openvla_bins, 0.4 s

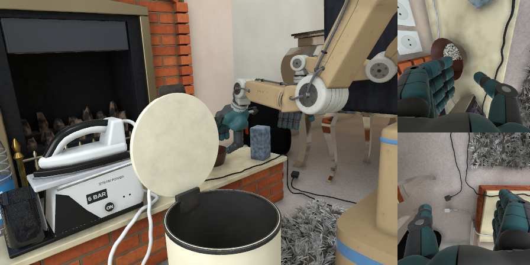R 483 -59 1351, 7 97 23, -80 19 -57, 156, tips 0 -96 181, 43 93 184, 14 93 184, -14 93 184, -43 93 184. L 108 41 1183, -23 75 62, 52 63 -57, 49, tips 0 39 180, 43 -36 183, 14 -36 183, -14 -36 183, -43 -36 183. Camera 443, -7 -97 -23

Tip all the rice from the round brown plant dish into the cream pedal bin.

128 128 128 128 128 128 255 128 128 128 128 128 128 128 128 128 128 128 128 128 128 128 125 139 139 128 128 128 81 128 128 128 128 128 128 128 128 128 128 128 128 128 128 128
